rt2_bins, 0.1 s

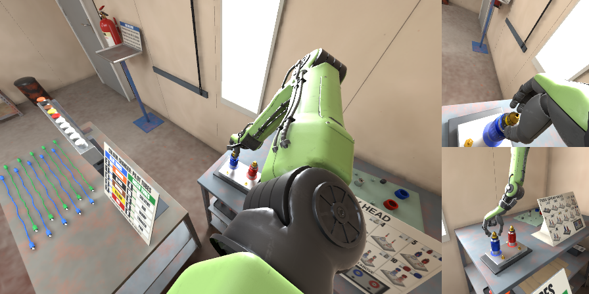R 363 -511 989, 3 5 -100, 75 -66 -1, 33, tips 15 23 124, 23 71 125, 6 70 125, -10 40 66. Base. Head -52 50. Camera 97 -61 1644, 40 -51 -77, -79 -61 0

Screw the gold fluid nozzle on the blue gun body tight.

0 129 128 128 126 132 140 167 128 128 128 128 128 128 128 128 128 128 128 128 128 128 128 128 128
